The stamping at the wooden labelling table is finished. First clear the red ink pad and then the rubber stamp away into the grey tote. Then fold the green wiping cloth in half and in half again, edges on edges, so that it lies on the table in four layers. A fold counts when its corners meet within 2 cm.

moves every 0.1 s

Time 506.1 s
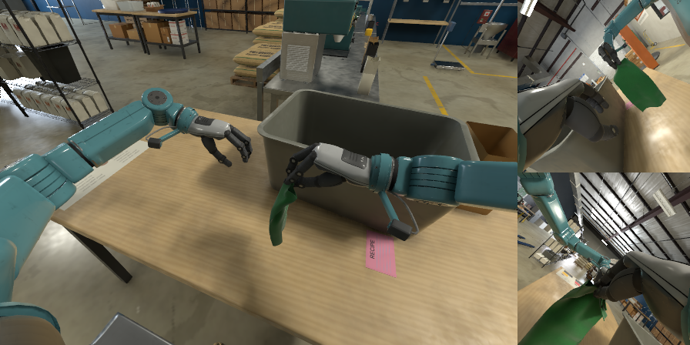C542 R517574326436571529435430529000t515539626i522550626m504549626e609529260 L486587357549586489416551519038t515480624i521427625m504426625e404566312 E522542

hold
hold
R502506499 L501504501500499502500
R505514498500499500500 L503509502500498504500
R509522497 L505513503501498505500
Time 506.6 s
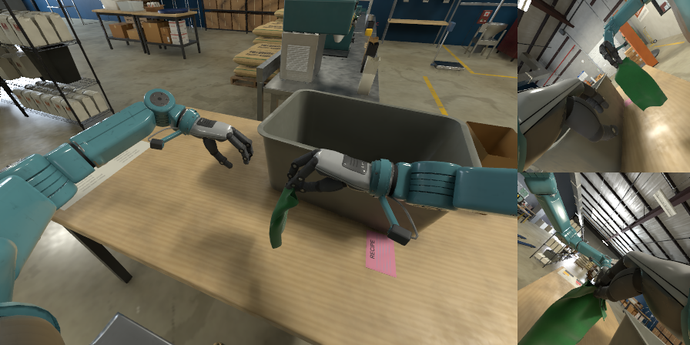C542 R518578325435571528435430528000t515539626i522550626m504549626e609531260 L487589358546588490414547517038t515480624i521427625m504426625e405567312 E522542

R512526497500499500500 L507517505501498506500
R513530496500499500500 L508520506501497508500
R511531497 L508522506501496509500
R502531500500499500500 L508522505501496508500
R491529504500499500500e489518512 L508522505501497508500
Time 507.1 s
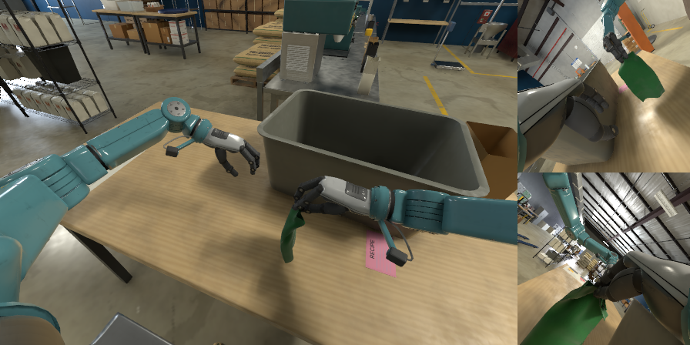C542 R523592324435571527435429527000t515539626i522550626m504549626e610541260 L490599361535593493408536513038t515480624i521427625m504426625e409568314 E522542

R480522508 L508523505501497509500e509499505
R474516511 L509524505502497509500e509499505
R471513511 L510523503502496508500
R470513511500500500500 L511524502501496508500
R470512512 L511523502501497508500
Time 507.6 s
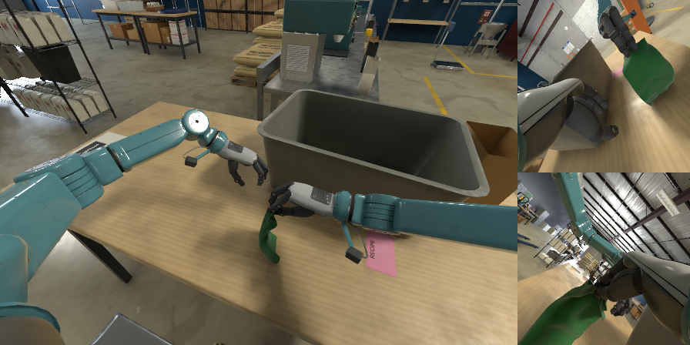C542 R508602330434571526435429527000t515539626i522550626m504549626e600549269 L495613363519598497402519508038t515480624i521427625m504426625e414569317 E522542

R471514512 L511524501501497509500
R474518511 L512524499501496509500
R478522509 L513523498501497508500
R485523506 L511520498502497507500
R491522504 L510517499502497506500
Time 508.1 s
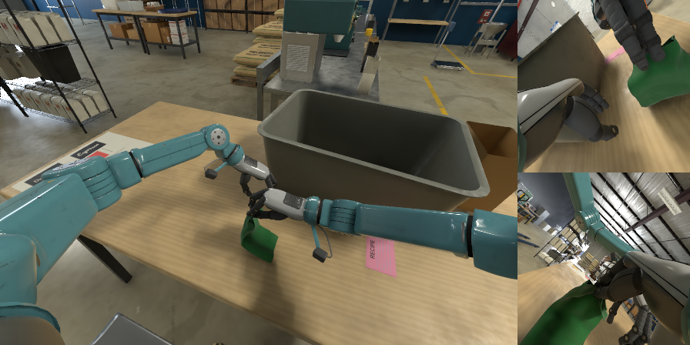C542 R497612334434571527435429527000t515539626i522550626m504549626e588559274 L500625362505600500400505502038t515480624i521427625m504426625e421571319 E522542

R495520502 L508514498501498505500
R496517501 L506511499500499504500
R498512501 L504507500
R499508501 L502505500500499501500
R499504500
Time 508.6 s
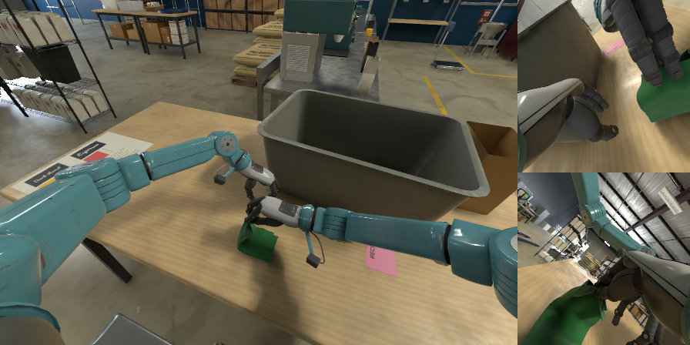C542 R495619335434571527435429527000t515539626i522550626m504549626e583565274 L503629362500600500400500500038t515480624i521427625m504426625e425573319 E522542

hold
hold
hold
R496500502 L495495502500501500500
R490500504 L489490504500502500500
R483500505 L482486507500503500500
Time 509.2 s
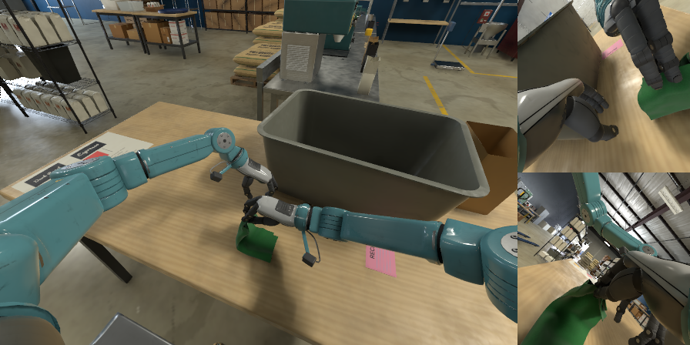C542 R492620336434571527435429527000t515539626i522550626m504549626e581565275 L500627363500600500400500502038t515480624i521427625m504426625e424572319 E522542

R479500507 L477485509500504500500e489488501
R477501508 L475485510500504500500
R476503508 L474488510500504500500
R476505507e476512501 L476492509500504500500
R477505507e476514499 L479496508500504500500
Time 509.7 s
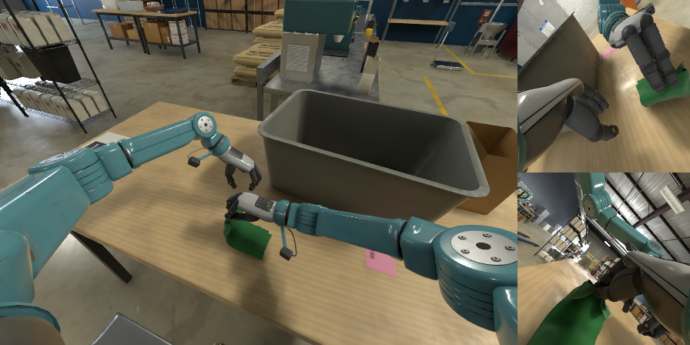C542 R480621340434571526435429527000t515539626i522550626m504549626e570568277 L487621368500600500400500509038t515480624i521427625m504426625e419567319 E522542

R481506506e478513498 L484500506500503500500
R485505505e481510498 L488501504500502501500
R489504504e486508498 L491502503
R493503503 L494501502500501500500
R496501502
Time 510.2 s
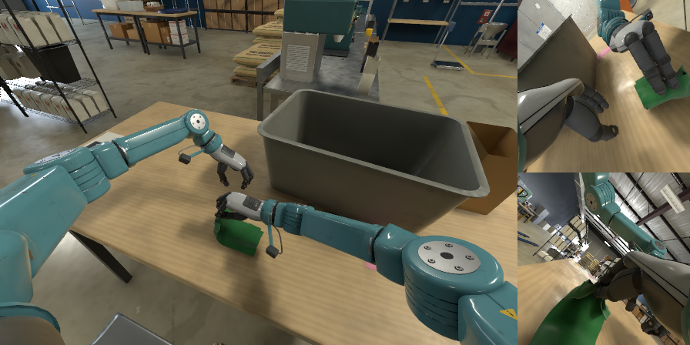C542 R474623342434571527435429527000t515539626i522550626m504549626e560573276 L482621370500600500401500512038t515480624i521427625m504426625e417567319 E522542

hold
hold
hold
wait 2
R505501498
R511503496500499500500
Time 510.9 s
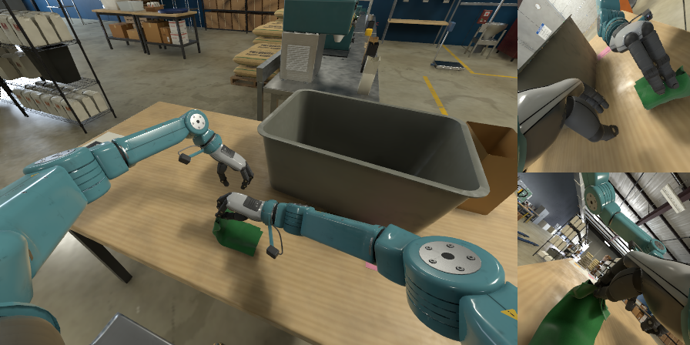C542 R475623342434571527435429527000t515539626i522550626m504549626e561573276 L482621370500600500401500512038t515480624i521427625m504426625e417567319 E522542

R518504494e519506496
R521505492500499500500e523508493 L501501500
R524507491500499500500e524508493 L504505499500498500500
R524510491500498500500e520508492 L508510497500497500500
R524513492500498500500e516509492 L512515495500496500500
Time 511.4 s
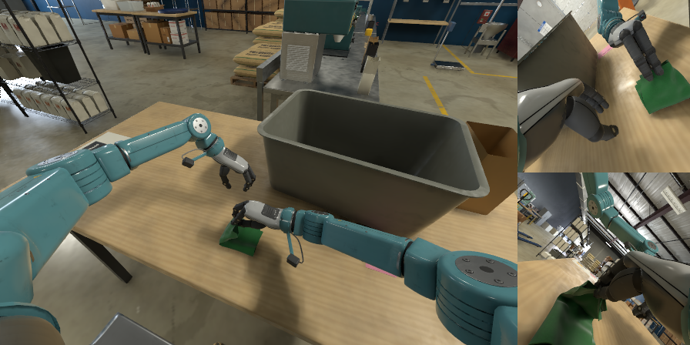C542 R485627338434571526434429525000t515539626i522550626m504549626e572577273 L483623369500600500401500510038t515480624i521427625m504426625e418568319 E522542

R522513493500497500500e511508493 L515518495500495500500
R519513493e508507494 L514518495500495500500
R515513495e505506495 L512515496500495500500
R511512496500499500500 L509512496
R508511497 L507509497500498500500
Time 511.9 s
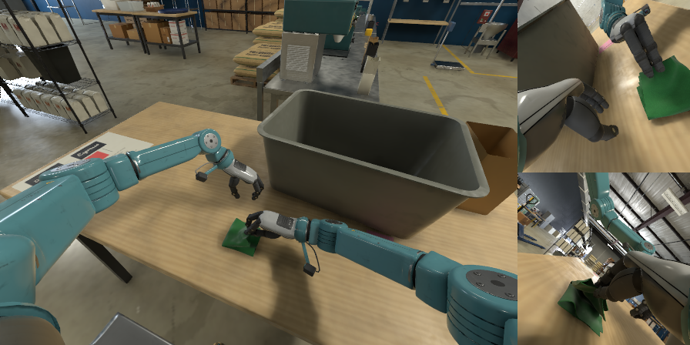C542 R495634335433571524433429523000t515539626i522550626m504549626e576581270 L490632367500600500400500502038t515480624i521427625m504426625e420572318 E522542

R506508498 L505505499500498500500
R504505499 L504503499
L502502499
R500501500
hold
hold
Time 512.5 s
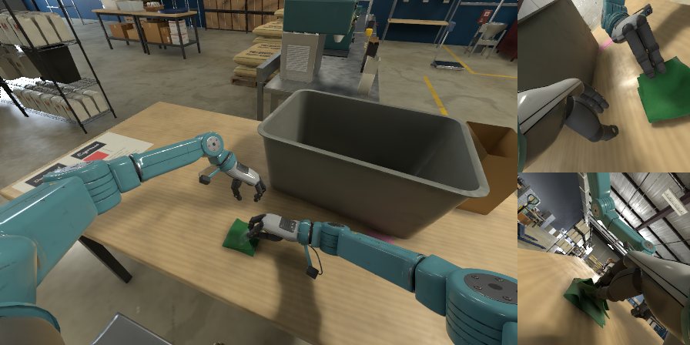C542 R496636334433571524433429523000t515539626i522550626m504549626e575582269 L492634366499600500400499501038t515480624i521427625m504426625e421573318 E522542

R500503500
R500505500
R499507500
R499507500499500500500
R499506500
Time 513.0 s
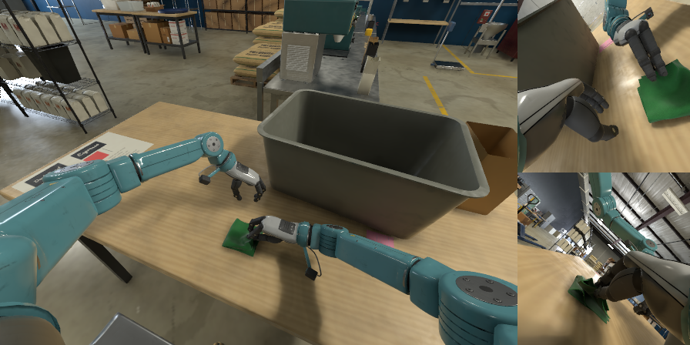C542 R496639334433571523433429523000t515539626i522550626m504549626e573583269 L492634366500600500400500500038t515480624i521427625m504426625e421573318 E522542

R499504500
R500503500
hold
hold
hold
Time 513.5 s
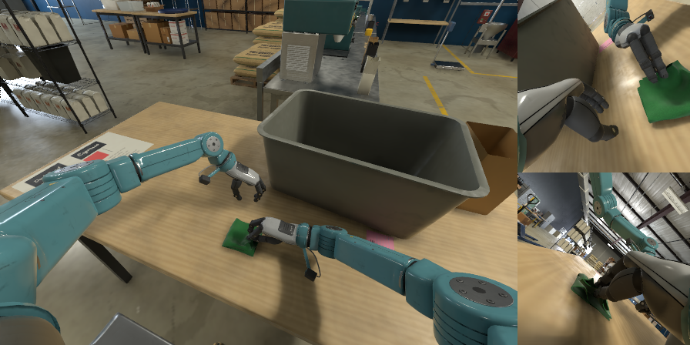C542 R496640334433571523433429524000t515539626i522550626m504549626e572584269 L492634366500600500400500500038t515480624i521427625m504426625e421573318 E522542

R501500501500498500500
R502499501500497500500
R502499501501496500500
R503500501
R502500500500498500500
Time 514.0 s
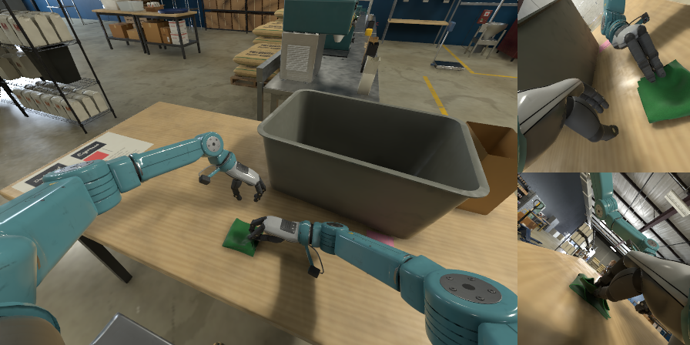C542 R497640335432571521432429520000t515539626i522550626m504549626e569584270 L492634366500600500400500500038t515480624i521427625m504426625e421573318 E522542

R500500500
R499500500500500500500
hold
hold
R501500501m501494497e500504498
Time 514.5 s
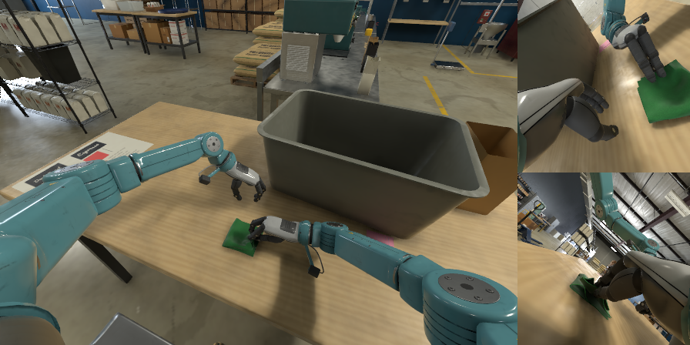C542 R497640335432571520432429520000t515539626i522550626m504549626e568584270 L492634366500600500400500501038t515480624i521427625m504426625e421573318 E522542

Rt501514495i498493497m501499498
R501501500t501502498i499504500m500507500
Rt500493499i499511500m500513500
Rt501492499i500513501m500513500
Rt501492499i500515499
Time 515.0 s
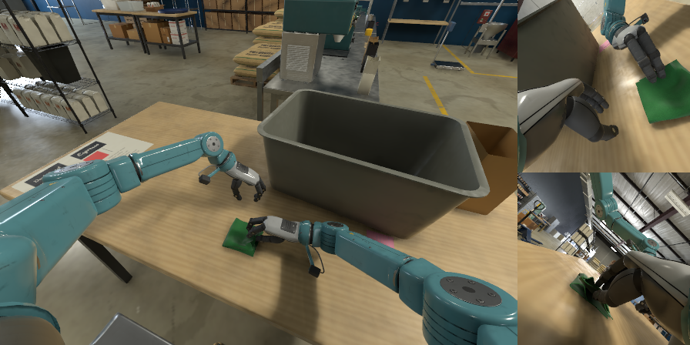C542 R497640335432571520432429520013t515533624i521560626m504561625e569585269 L492633366500600500400500501038t515480624i521427625m504426625e421573318 E522542

Rt500496500i500506499m500503500
Rt500499500i500500499
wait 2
R499499501
R498499502500501500500
R497500502
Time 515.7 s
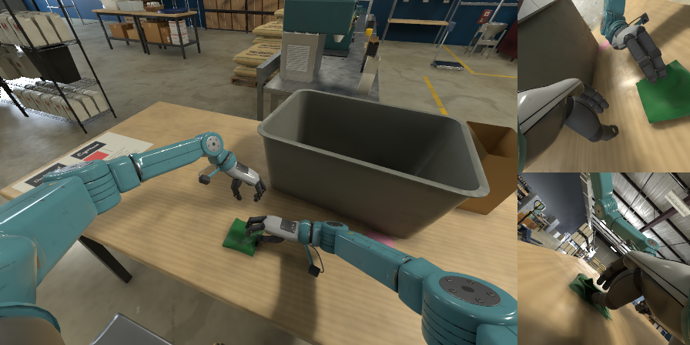C542 R497640335432571520432429520017t515531624i521562625m504563625e568584269 L492633366500600500400500500038t515480624i521427625m504426625e421573318 E522542

R498500502e497504498
R498500502500501500500e498504497
R499500501e499503498
Re499501499
hold
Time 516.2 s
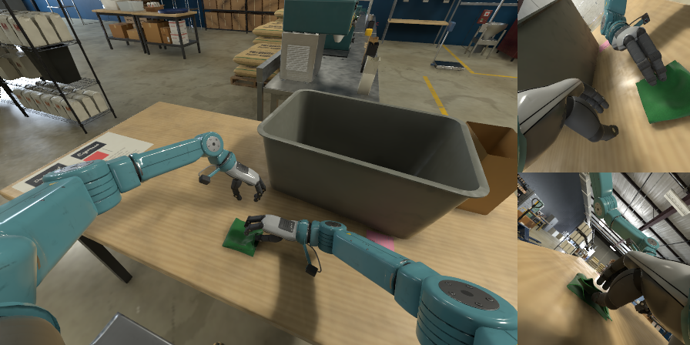C542 R496640336432571521432429521017t515531624i521562625m504563625e567586268 L492634366500600500400500501038t515480624i521427625m504426625e421573318 E522542

hold
hold
R502500500
R505501499
R508501498
R509501497e510504495
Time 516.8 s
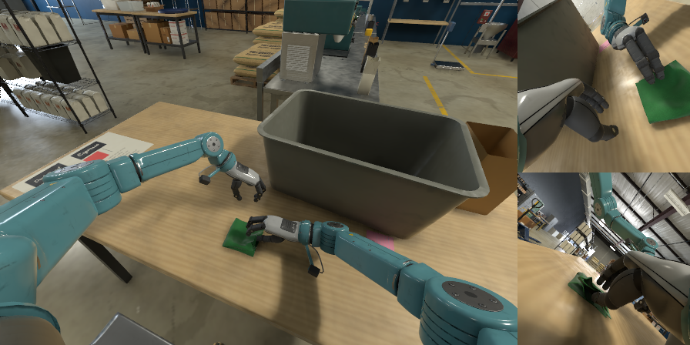C542 R498640335432571521433429521017t515531624i521562625m504563625e569586268 L492634366500600500400500501038t515480624i521427625m504426625e421573318 E522542

R511500496
R513500495
R516497494
R517493493499501500500
R516489493499502500500
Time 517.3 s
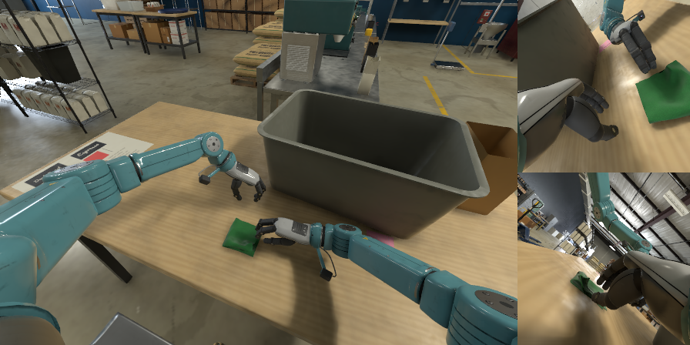C542 R505639333433571521432430522017t515531624i521562625m504563625e579586265 L492634366500600500400500501038t515480624i521427625m504426625e421573318 E522542

R514487493500502501500
R512487495500502501500
R510489496500502500500
R508491496
R506494497500501500500
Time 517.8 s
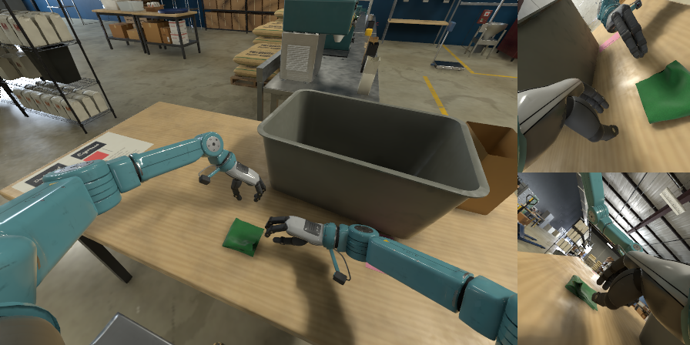C542 R511633330434571524433429524017t515531624i521562625m504563625e590583261 L492634366500600500400500500038t515480624i521427625m504426625e421573318 E522542

R503497499
hold
R500500500
hold
R499500500
R494499500499501496500
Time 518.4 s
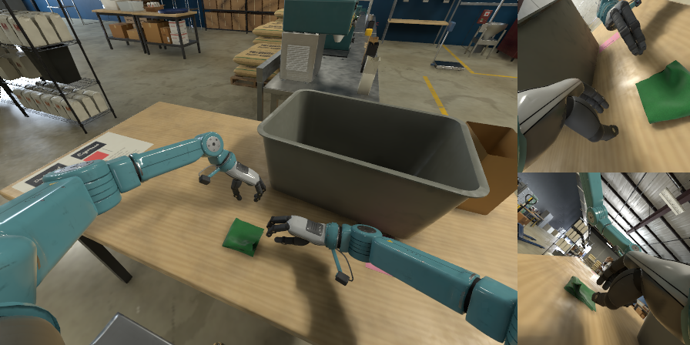C542 R511632330434571524433430525017t515531624i521562625m504563625e592583260 L492634366500600500400500501038t515480624i521427625m504426625e421573318 E522542

R486498500497502492500
R478497500495502489500
R473497500494502486500
R471497500494502485500
R473498500494503485500
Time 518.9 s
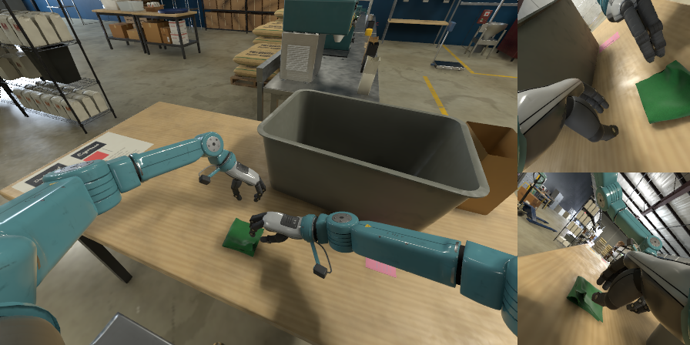C542 R501631330450585519422447533017t515531624i521562625m504563625e589572269 L492634366499600500400499501038t515480624i521427625m504426625e421573318 E522542

R476504500495503486500
R479509500496502489500
R486513500497501493500
R493514500
R498513499
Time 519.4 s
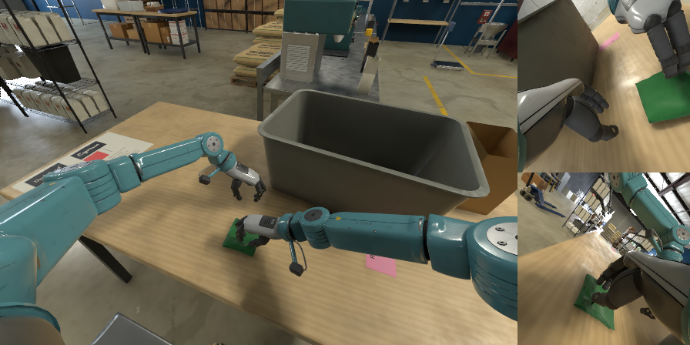C542 R492637329466593515416463538017t515531624i521562625m504563625e577563277 L492634366500600500400500500038t515480624i521427625m504426625e421573318 E522542

R498511499
R498509500
R499507500
R500505500
R500504500
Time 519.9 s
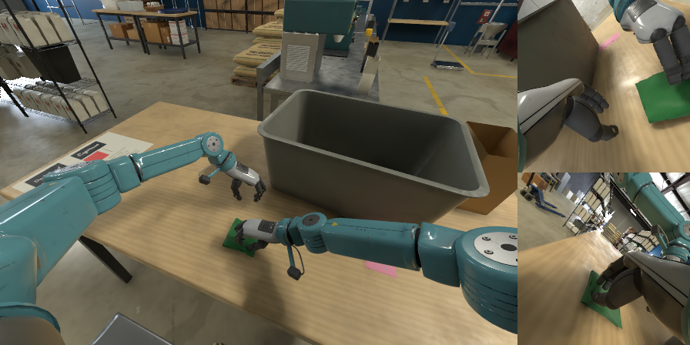C542 R492641329466593515416462538016t515531624i521562625m504563625e576568276 L492634366500600500400500500038t515480624i521427625m504426625e421573318 E522542

hold
hold
hold
R500497500
R500492499501500499500
R501485500
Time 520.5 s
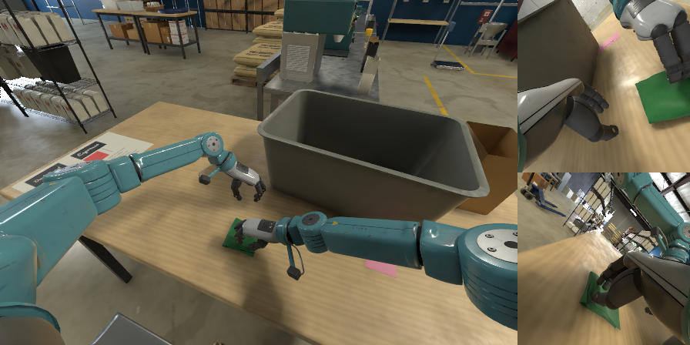C542 R492640329466593515415463538016t515531624i521562625m504563625e576566276 L492634366500600500400500500038t515480624i521427625m504426625e421573318 E522542

R503480500501500501500
R513478500502500504500
R523480499503500508500
R533486499504500511500
R537493498505500512500
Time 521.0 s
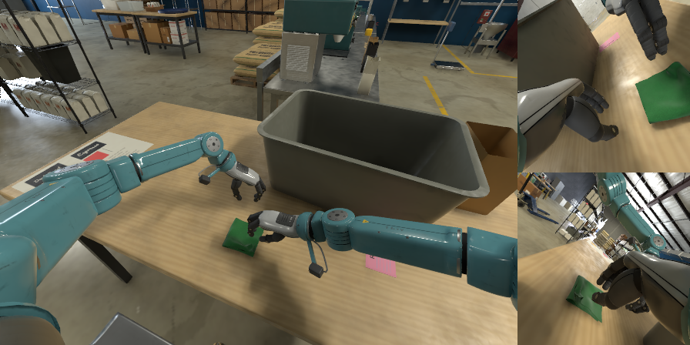C542 R500630329458588520419453536016t515531624i521562625m504563625e589566272 L492634366500600500400500501038t515480624i521427625m504426625e421573318 E522542

R535497498505500511500
R530499499504499510500
R522499500503499507500
R515499500502500505500
R507500500
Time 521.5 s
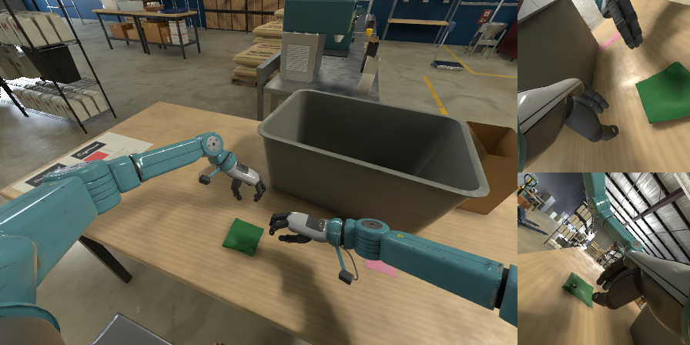C542 R514628329444579525428439532016t515531624i521562625m504563625e599575261 L492634366500600500400500501038t515480624i521427625m504426625e421573318 E522542

hold
R500500500
hold
R499500500
R493501499
R486502499
R479503499500500499500
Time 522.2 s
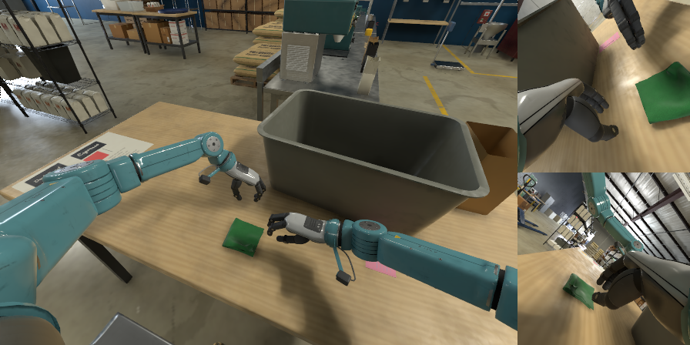C542 R511628328444579525428439532016t515531624i521562625m504563625e598576261 L492634366500600500400500501038t515480624i521427625m504426625e421573318 E522542

R475503500
R473503499499500499500
R473504499499500499500
R474507499499500499500
R476510498
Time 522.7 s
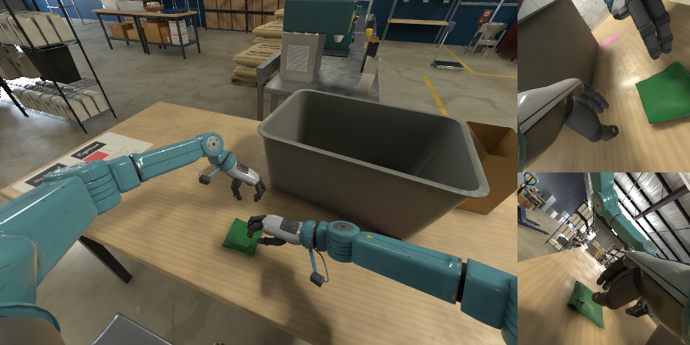C542 R498631328446580524427441533016t515531624i521562625m504563625e589578265 L492634366499600500400499500038t515480624i521427625m504426625e421573318 E522542

R485513498500500499500
R493514498
R499513499
R499510498
R500508497
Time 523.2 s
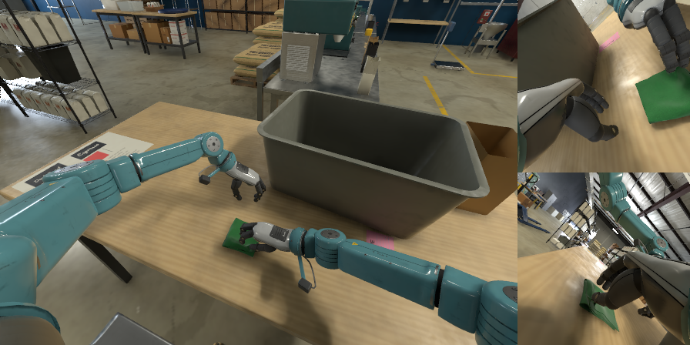C542 R493637327446581524426441533016t515531624i521562625m504563625e584583265 L492634366500600500400500501038t515480624i521427625m504426625e421573318 E522542

R501506497
R501506497
R501505497
R501504497
hold
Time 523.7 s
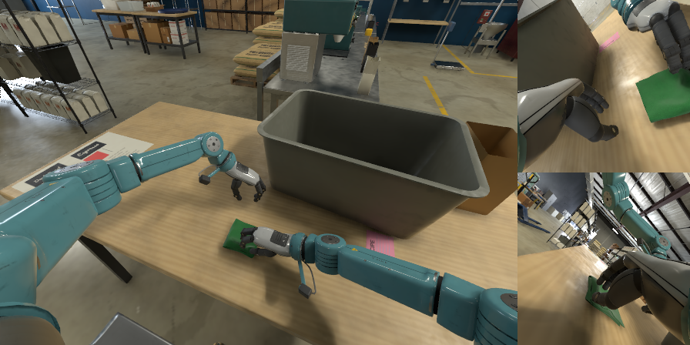C542 R494640325446581524426441533016t515531624i521562625m504563625e584585263 L492634366500600500400500500038t515480624i521427625m504426625e421573318 E522542

R500501499
hold
hold
R499498499
R499495499
R500488500
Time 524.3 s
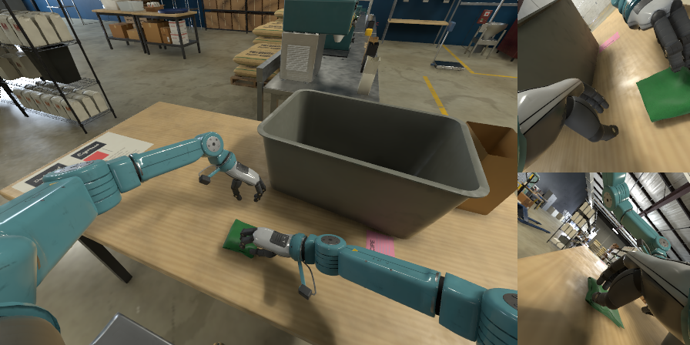C542 R494639325446581524426441533016t515531624i521562625m504563625e585584263 L492634366500600500400500501038t515480624i521427625m504426625e421573318 E522542

R502482501
R511479502
R521480503500500501500
R529485505
R532492505500500502500
